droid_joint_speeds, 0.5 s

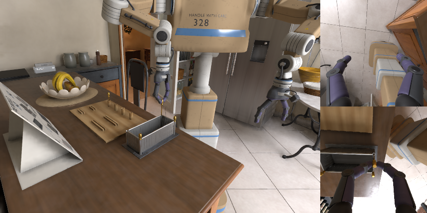R joints 81 39 -113 123 -68 -20 39, 260 -255 157, -2 1 -100, -68 73 2, 7, tips 0 -10 145, 0 13 146. L joints 80 20 -112 82 -64 -6 -110, 398 204 131, 0 0 -100, 13 -99 0, 113, tips 0 65 146, 0 -65 147. Torso joints 701. Base. Camera 1036 -315 481, -91 6 -42, 6 100 3

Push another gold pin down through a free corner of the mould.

[-0.06, -0.01, -0.01, -0.07, 0.04, -0.04, -0.06, 1.00, 0.000, 0.000, 0.000, 0.000, 0.000, 0.000, 0.00, 0.00, 0.00, 0.00, 0.00, 0.00, 0.00, 0.11, 0.000, 0.000, 0.000, 0.000, 0.000, 0.000, 0.000, 0.000, 0.000, 0.000]
